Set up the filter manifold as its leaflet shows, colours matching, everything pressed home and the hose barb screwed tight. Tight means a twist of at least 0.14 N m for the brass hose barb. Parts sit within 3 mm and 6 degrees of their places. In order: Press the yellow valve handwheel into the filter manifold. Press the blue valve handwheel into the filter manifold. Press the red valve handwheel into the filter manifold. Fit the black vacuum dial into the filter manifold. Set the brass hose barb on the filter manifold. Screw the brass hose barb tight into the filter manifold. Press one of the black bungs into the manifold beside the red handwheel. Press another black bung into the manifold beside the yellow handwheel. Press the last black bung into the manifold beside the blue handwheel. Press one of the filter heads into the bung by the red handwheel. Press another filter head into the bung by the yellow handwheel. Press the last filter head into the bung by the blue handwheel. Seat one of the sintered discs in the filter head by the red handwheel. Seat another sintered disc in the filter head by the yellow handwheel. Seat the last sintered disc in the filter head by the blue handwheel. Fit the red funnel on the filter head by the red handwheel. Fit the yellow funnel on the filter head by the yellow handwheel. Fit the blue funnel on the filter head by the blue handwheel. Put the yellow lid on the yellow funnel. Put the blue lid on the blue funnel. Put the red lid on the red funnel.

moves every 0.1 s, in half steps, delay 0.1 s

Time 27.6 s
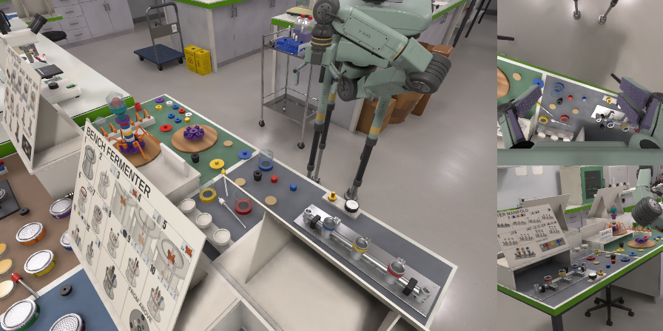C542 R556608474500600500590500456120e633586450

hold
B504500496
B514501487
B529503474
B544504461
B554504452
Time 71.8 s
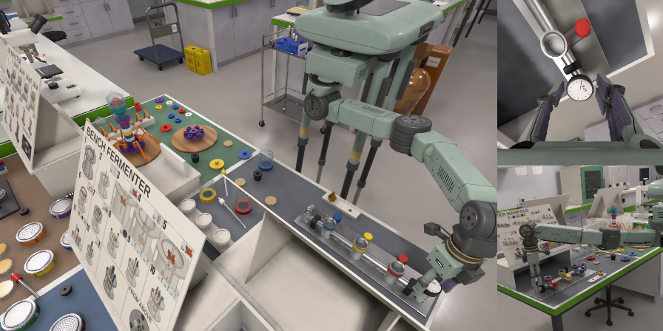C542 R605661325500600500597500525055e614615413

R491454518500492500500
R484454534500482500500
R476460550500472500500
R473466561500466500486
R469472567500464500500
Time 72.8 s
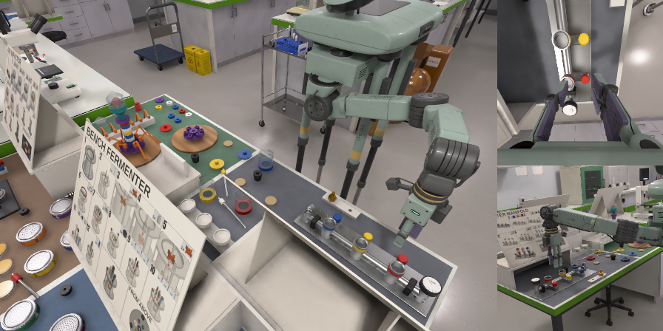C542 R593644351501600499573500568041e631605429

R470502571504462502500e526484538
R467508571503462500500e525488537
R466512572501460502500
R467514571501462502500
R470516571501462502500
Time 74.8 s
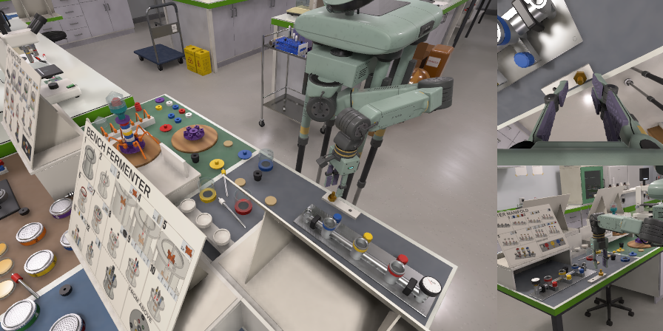C542 R569663408500600500472500596041e647603453

hold
R500520500500504500500
R501540502500506500500
R500546500
R500540500
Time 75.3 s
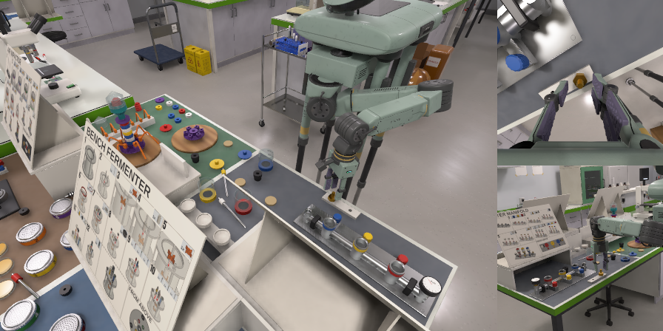C542 R569668408500600500475500597041e647605452

R500528500
R499516498
hold
R500502500
hold
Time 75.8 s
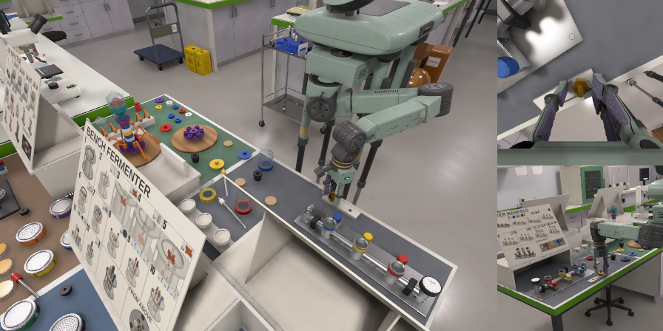C542 R568673408500600500475500597041e648608451

R500500500500500500475
hold
hold
hold
hold
hold
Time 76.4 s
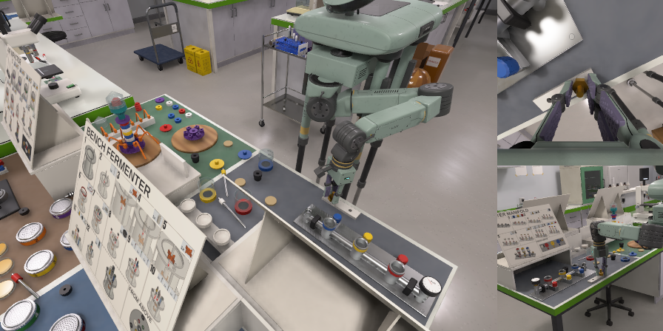C542 R568673408500600500475500597025e648608451

hold
hold
R500494500
R500484500
R500472500
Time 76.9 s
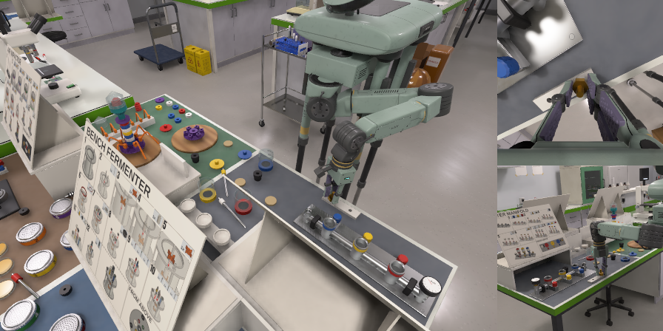C542 R568673408500600500475500597024e648608451

R500466500
R499472498
hold
hold
R500500500
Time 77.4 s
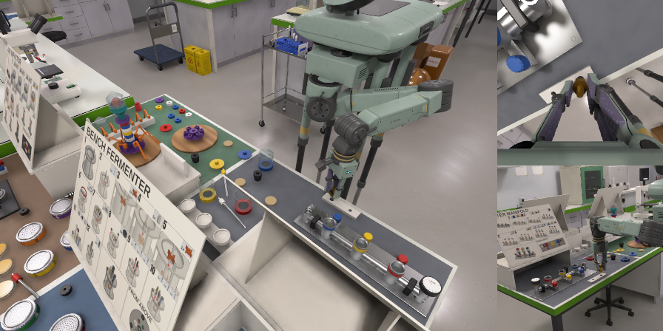C542 R568667408500600500475500597024e647605452

hold
R499490498
R495472494
R485454484
R468442470
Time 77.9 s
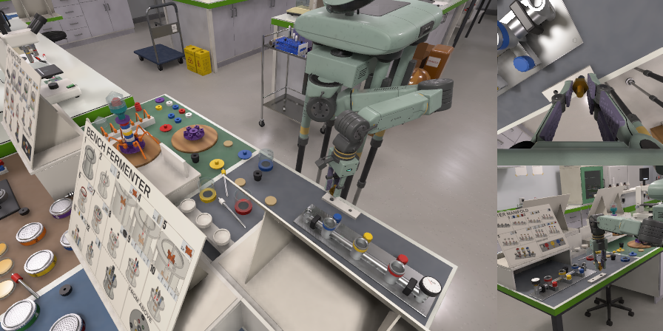C542 R568663407500600500475500597024e647604452

R449440456
R439452447
R433472444e444496425
R428488443e442520416
R434506448
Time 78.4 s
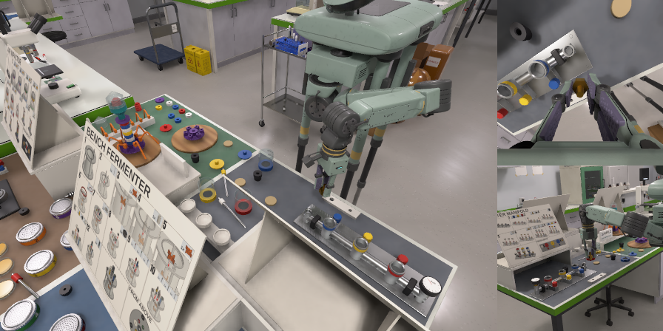C542 R553651395500600500475500597024e635598437

R449522459
R469530474
R484530487
R495522494
hold
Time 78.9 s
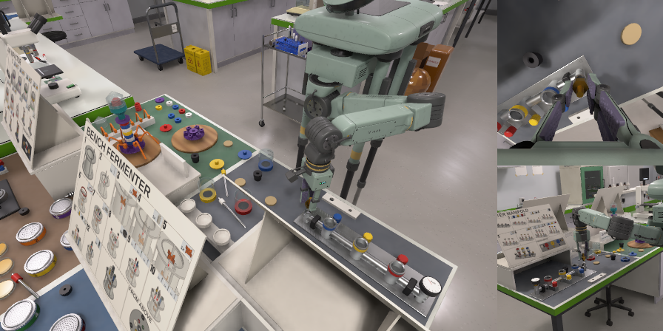C542 R543657387500600500475500597024e625602425

hold
R501500502
hold
R501504502
R503510500
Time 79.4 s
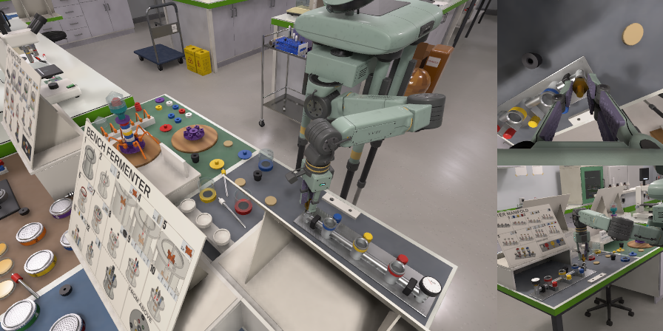C542 R543658387500600500475500597024e625603425

R503514500
R503514500
R501512502
R500512500
R500510500
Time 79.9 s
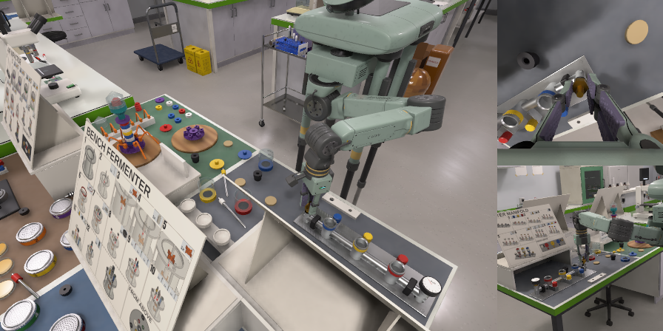C542 R544661387500600500475500597024e626604425

R500510500
hold
hold
R500504500500516500500
R501504502500544500500
R501504502500574500500
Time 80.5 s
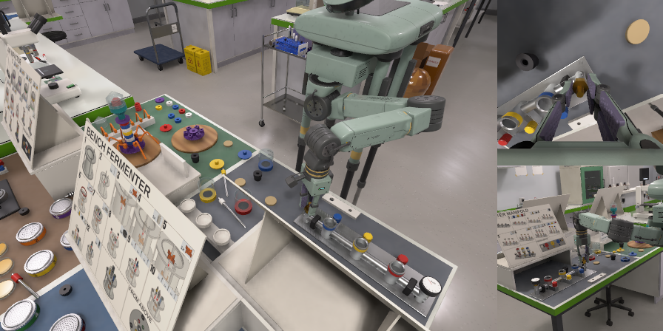C542 R544662387500600500478500598024e626605424

R500504500500598500500
R500504500500612500500
R500504500500618500500
R500504500500618500500
R500504500500618500500
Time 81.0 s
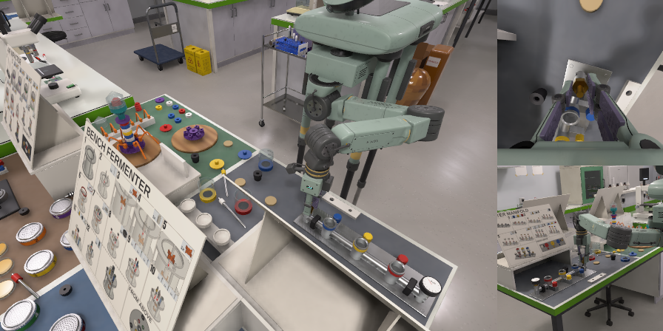C542 R544662387500600500559500581024e626612422

R500504500500618500500e499516496
R500504500500616500500e501496502
R500504500500610500500
R500504500500594500500
R500504500500566500500
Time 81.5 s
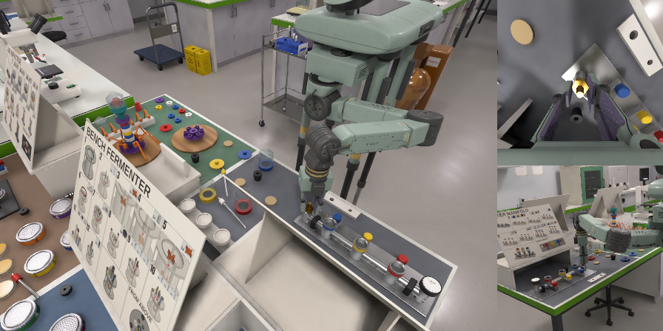C542 R544662387500600500600500493024e626616421

R500504500500532500500
hold
hold
R500504500500500500514
hold
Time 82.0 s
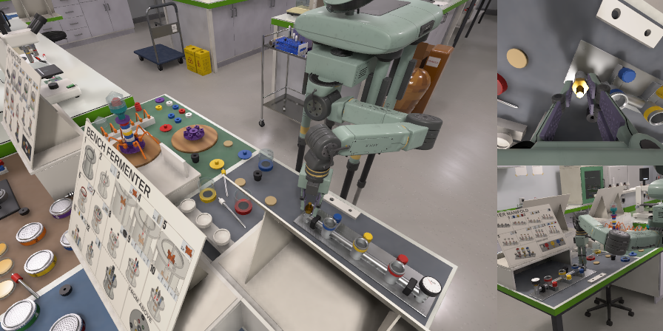C542 R544662387500600500593500463024e626618421

hold
hold
hold
hold
R500500500500496500500
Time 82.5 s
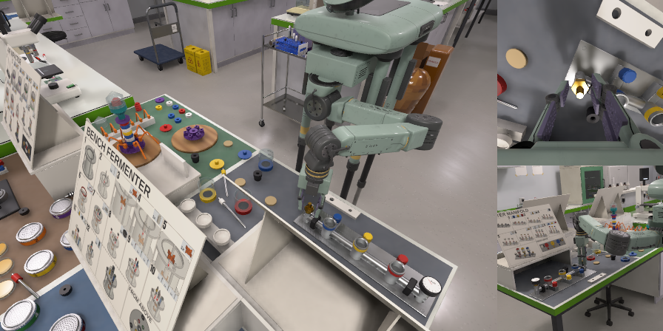C542 R544663387500600500593500463038e626618421

R500500500500476500500
R500500500500450500500
R500500500500420500500
R500500500500398500500
R500500500500386500500
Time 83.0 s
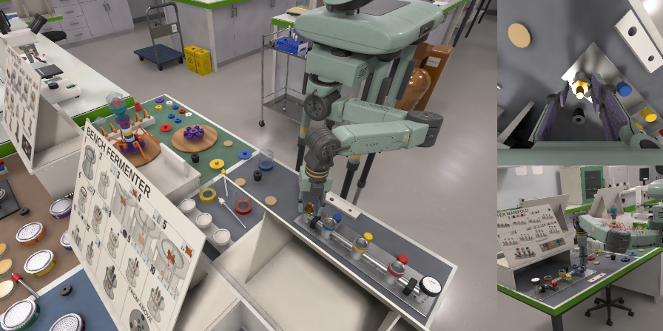C542 R544663387500600500600500505038e626616421

R500500500500384500500
R499500498500384500500e499462511
R500500500500382500500
R502500499500384500500
R502500499500384500500
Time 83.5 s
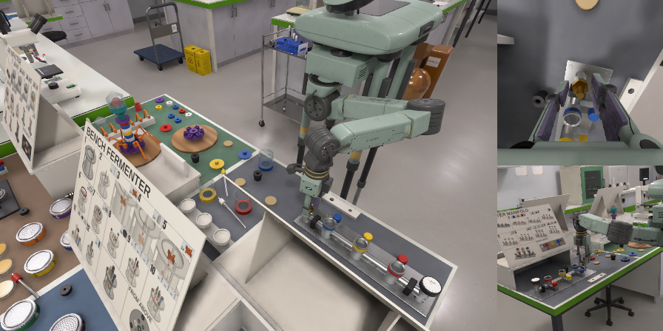C542 R544663387500600500537500593038e626605424

R502500499500382500500e501482507
R500500500500384500500e501496502
R498500501498382501500
R500500500498386501500e501500502
R500500500500384500500e501500502
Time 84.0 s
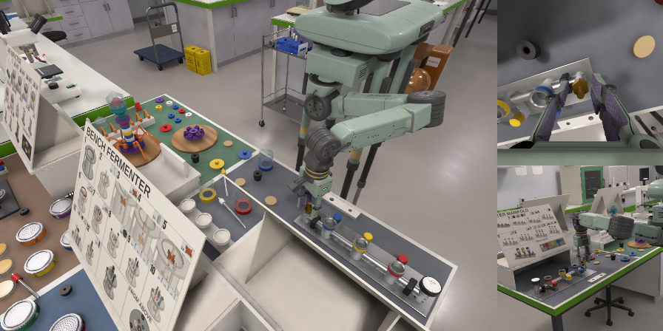C542 R544663387500600500446500584038e625601425

R500502500500384500500e500508497
R500500500500382500500e499502498
R500500500500386500500e500498500
R500500500500384500500e499502498
R500500500500386500500
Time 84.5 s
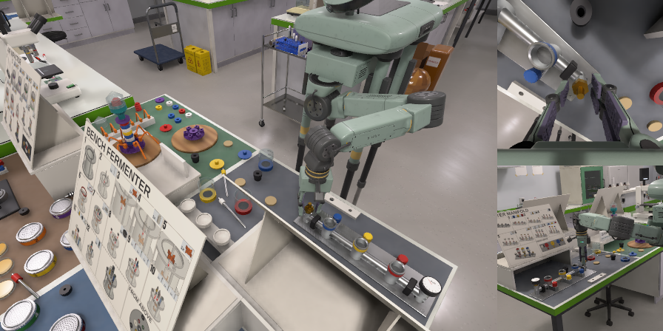C542 R544663387500600500400500496038e625602425

R502500499500408500500e500494503
R502500499500432500500e502514496
R500502500500460500500
hold
Re500506497
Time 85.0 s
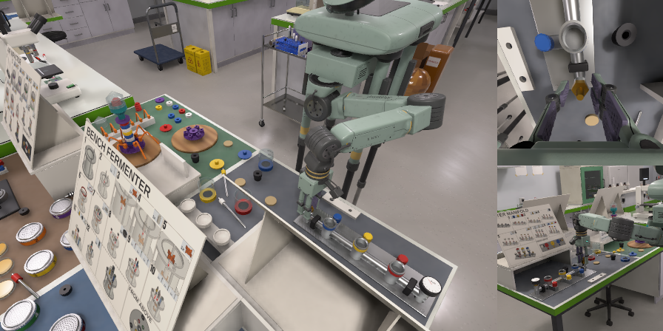C542 R544663386500600500422500437038e626603425

R500500500500500500478
hold
hold
hold
hold
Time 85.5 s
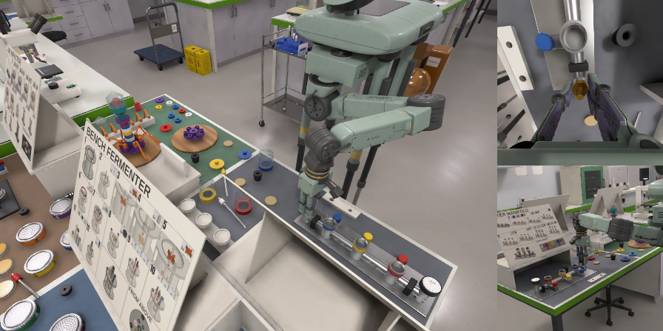C542 R544663387500600500422500437025e626604425

hold
hold
hold
R500500500500506500500
R500500500500526500490
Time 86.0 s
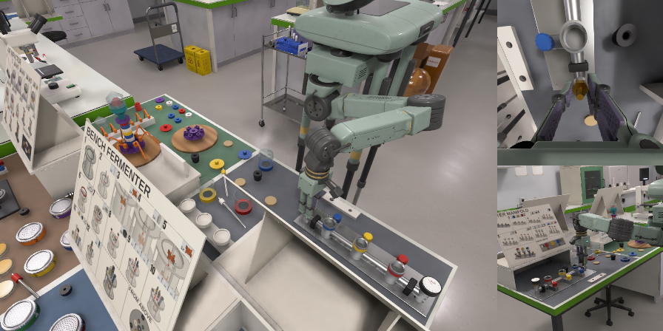C542 R544663387500600500422500437024e626604425

R498500501500550500500
R498498501500578500500
R500498500501602502500
R500498500500614500500
R500498503500614500500
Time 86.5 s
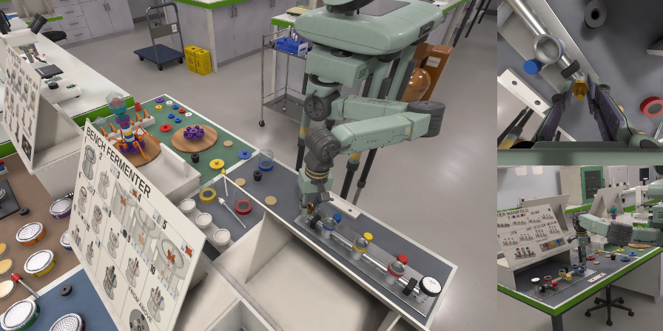C542 R544663386500600500400500497024e626608423

R501498502500616500500
R501498502500616500500
R501498502500616500500
R503498500500614500500e499504498
R503498500500616500500
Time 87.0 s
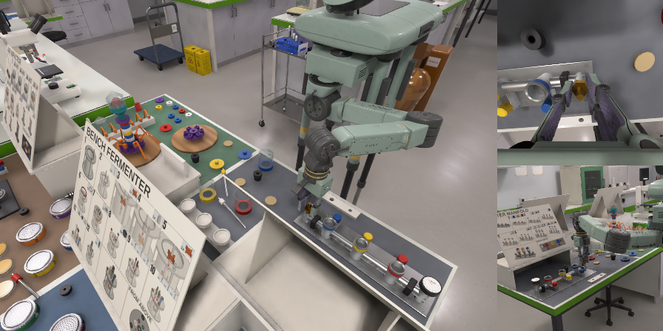C542 R543663387500600500446500584024e626616421

R503498500500616500500e502510499
R503498500500618500500e501498502
R504498499500618500500e501486504
R503498497500616500500
R503498497500614500500e497508497
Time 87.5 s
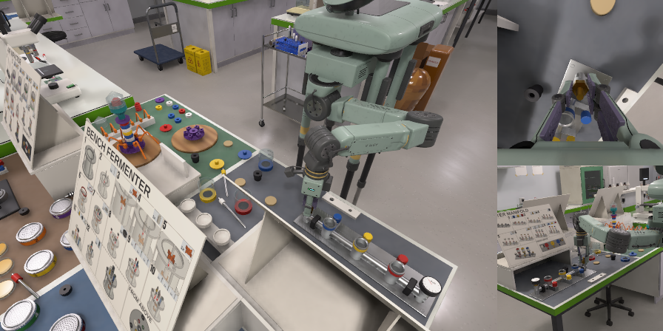C542 R543663387499600500546500589024e626616421

R503498497500616500500e500488503
R503498497500616500500
R502498496500616500500
R502498496500610500500e501494502
R502498496498596501500e502482506
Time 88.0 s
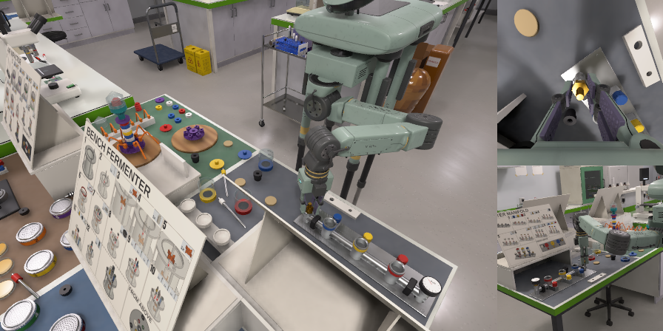C542 R544663387500600501600500505024e626618421

R502498496497570500500
R499498496497538500500
R499498496
hold
hold
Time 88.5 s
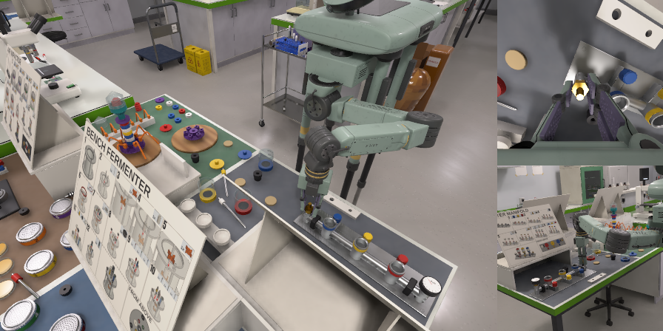C542 R544663387500600501593500463024e626616421

R499498496498498501515
R499498496498498501514
hold
hold
hold
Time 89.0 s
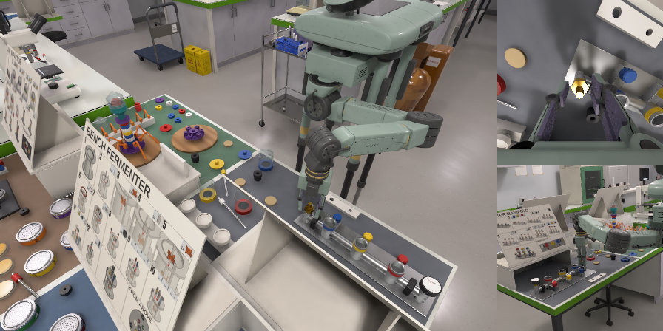C542 R544663387500600500593500464038e626616421

hold
R500500500500488500500
R500500500500464500500
R500500500500434500500
R500500500500408500500
R500500500500392500500
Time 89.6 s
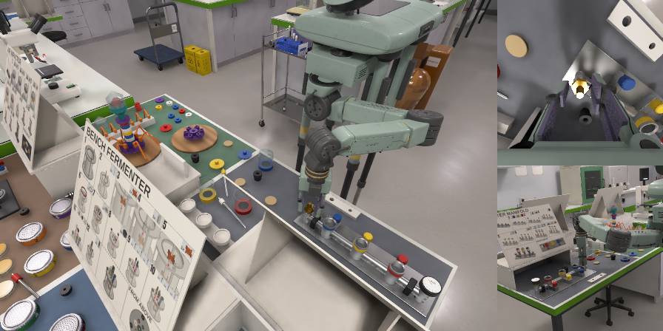C542 R544663387500600500600500496038e626613422

R500500500500384500500
R500500500500384500500
R500500500500384500500
R500500500500386500500
R500500500500386500500
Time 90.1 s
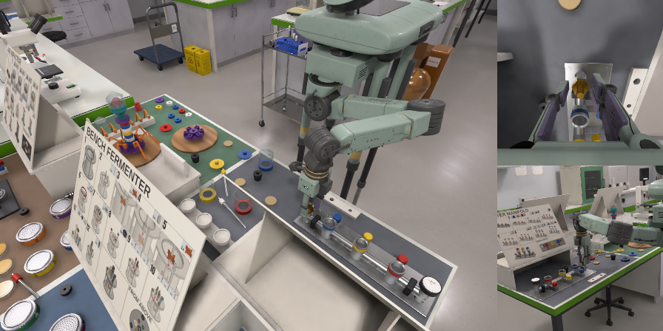C542 R544663387500600500562500578038e626606424

R502500499501384502500e502490506
R500498500501382502500
R500500500500386500500e502506499
R500500500499386498500e502504499
R500502500500382500500
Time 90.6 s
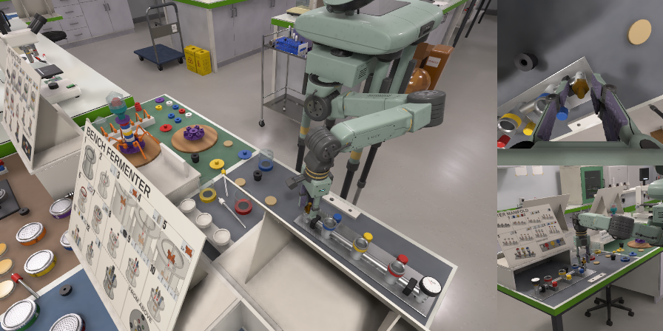C542 R544663387500600500465500594038e625602425

R500500500500384500500e501498502
R501498502500386500500e501500502
R501500502500384500500e504510499
R503500500500384500500e500502500
R500500500500384500500e499502498
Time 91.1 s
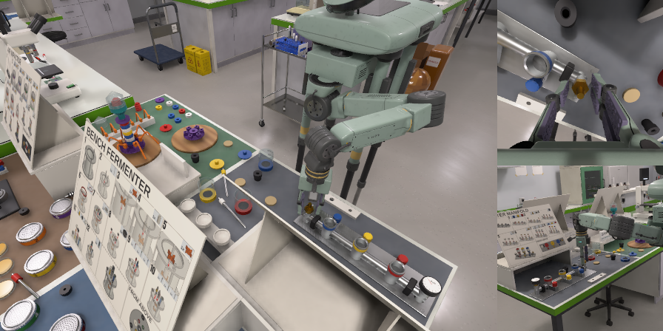C542 R544663387500600500400500506038e626602426

R499500498500396500500e500506497
R500500500500418500500
R500500500500448500500
R500498500500476500500
hold
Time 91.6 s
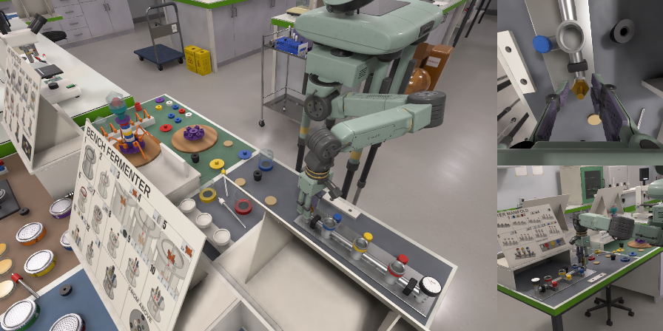C542 R544663387500600500420500440038e626602426

hold
R500500500500500500478
hold
hold
hold
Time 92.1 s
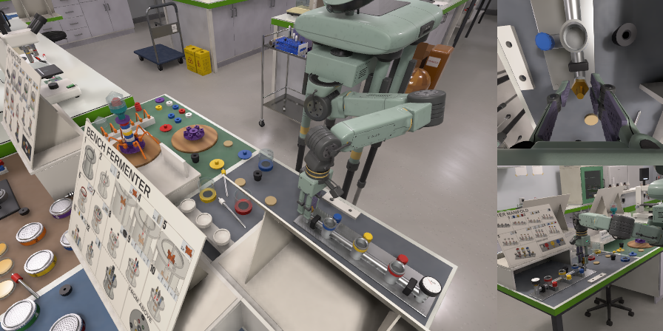C542 R544663387500600500422500437032e626601426

hold
hold
hold
hold
R500500500500514500500
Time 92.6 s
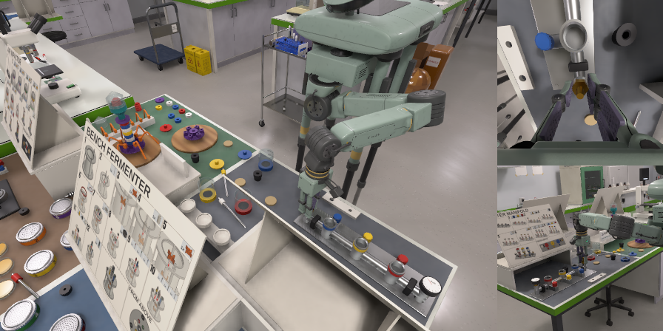C542 R544663387500600500422500437024e625601426

R500500500500536500500
R500500500500566500500
R500500500500594500500e503536487
R500500500500610500500
R500500500500614500500
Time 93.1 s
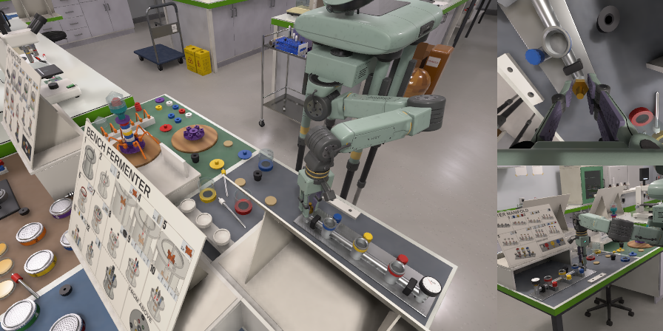C542 R544663387500600500403500476024e626606424

R500500500500614500500
R501500502500616500500
R501500502500616500500
R502500499500616500500
R502500499500618500500e499516496
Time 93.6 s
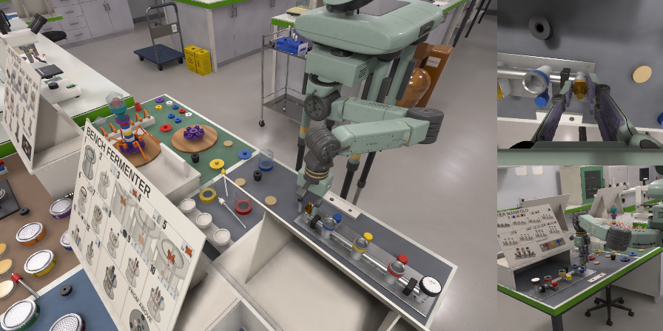C542 R543663387500600500430500571024e626614422

R502500499500614500500e501498502
R502500499500616500500
R503500497500614500500
R503500497500616500500e503492503
R503500497500614500500
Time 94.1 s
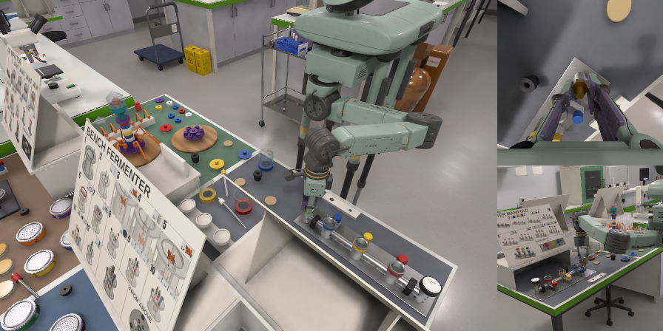C542 R543663387500600500527500596024e626618421

R503500497500616500500
R502500496500618500500e501496502
R502500496498618501500e501486504
R502500496498614501500
R500500497498602501500e502512499
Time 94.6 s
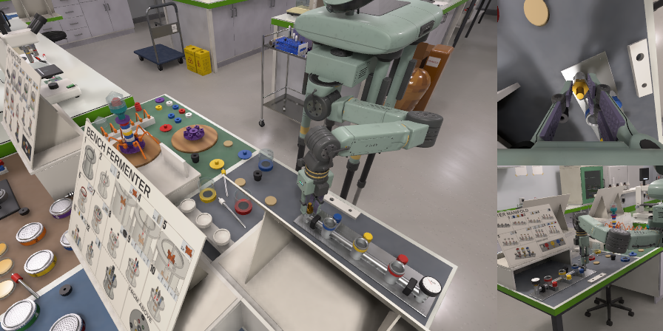C542 R544663387500600501597500525024e626616421

R500498497498584501500e501486504
R500498497498554501500
R500498497498524501500
hold
hold
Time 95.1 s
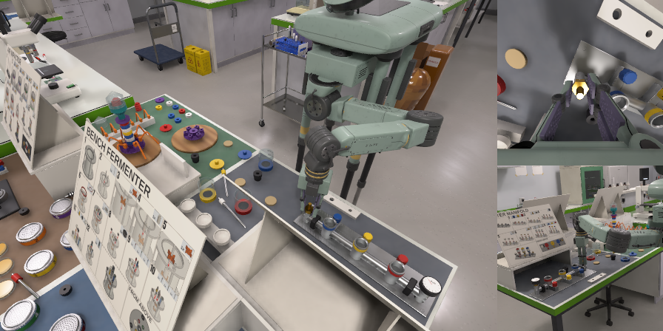C542 R544663387500600501593500463024e626615421

R500498497498498501515
R500498497498498501514
hold
R499500498500500500500
hold
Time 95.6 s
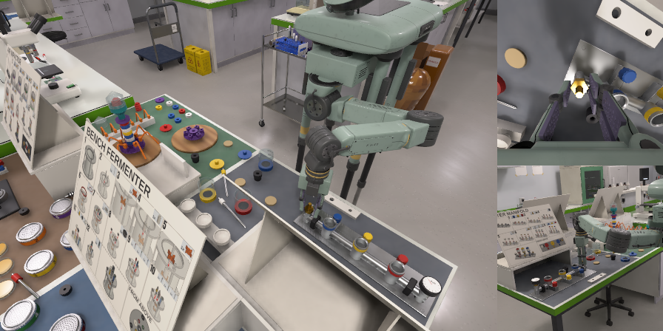C542 R544663387500600500593500464035e626615422

hold
R501500502500496500500e500492503
R501500502500476500500e501488504
R500500500500450500500
R500500500500420500500
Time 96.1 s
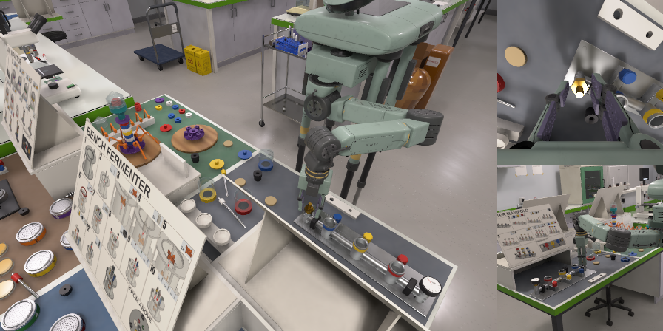C542 R544663387500600500595500470038e626614422

R500500500500396500500
R500500500500384500500
R500500500500386500500
R500500500500384500500
R500500500500382500500e496456514
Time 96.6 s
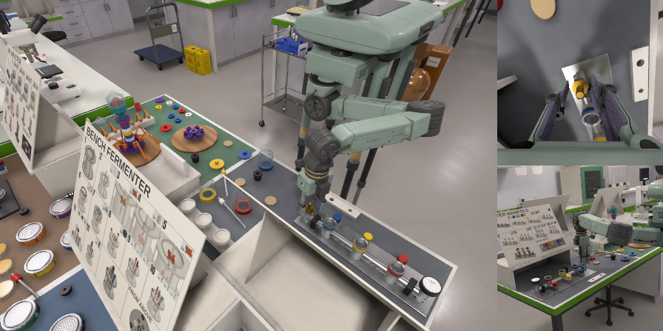C542 R544663387500600500584500554038e626607424

R500500500500384500500e499476508
R500500500500386500500e498496501
R500500500500384500500e501500502
R500498500500384500500e502506499
R500498500500384500500
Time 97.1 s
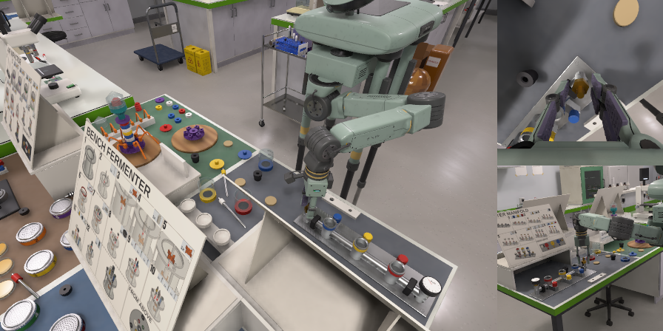C542 R544663387500600500496500600038e625602425

R500502500500386500500e502506499
R500500500499384498500e499502498
R500500500500384500500e500494503
R500500500500386500500e501498502
R500500500500386500500e501498502
